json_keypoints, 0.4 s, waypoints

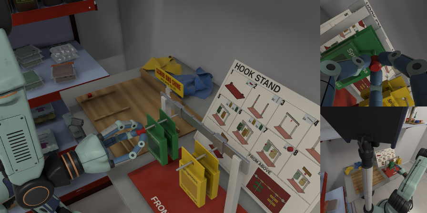R 438 20 224, 68 73 6, 62 -61 49, 13, tips 0 -13 146, 15 7 147, -10 10 147. Base. Camera 641 -471 672, -23 78 -58, 97 25 -4
{"arm": {"points": [356.4, -67.2, 217.2, 428.0, 30.5, 216.0, 448.3, 10.3, 232.3], "thumb": [0.0, -12.6, 146.4], "index": [15.0, 6.7, 147.3], "middle": [-9.9, 10.3, 146.7]}, "base": [0.0, 0.0, 0.000]}

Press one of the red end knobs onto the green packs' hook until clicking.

{"arm": {"points": [359.3, -64.2, 219.6, 434.8, 29.5, 221.5, 447.2, 17.2, 231.4], "thumb": [0.0, -3.1, 141.7], "index": [8.8, 3.5, 144.8], "middle": [0.3, -0.1, 139.8]}, "base": [-0.1, 0.0, 0.000]}
